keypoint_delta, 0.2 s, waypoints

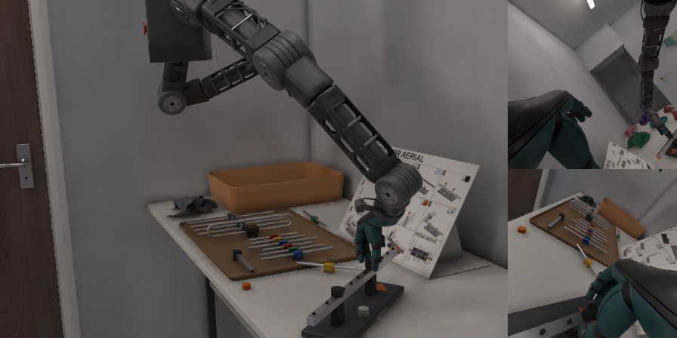R 238 483 1321, -2 100 1, -21 -2 98, 36, tips 15 21 124, 24 72 125, 6 72 125, -10 40 66. L 130 120 1973, 34 71 -61, -34 70 62, 96, tips 15 12 123, 21 -106 124, 4 -106 125, -13 -107 122. Base. Camera 579, -1 20 98, 100 4 0

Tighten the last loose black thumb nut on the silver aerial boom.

R500500501500501505502501496t500500500i500500500m500500500r500500500 L500500500 B500500500
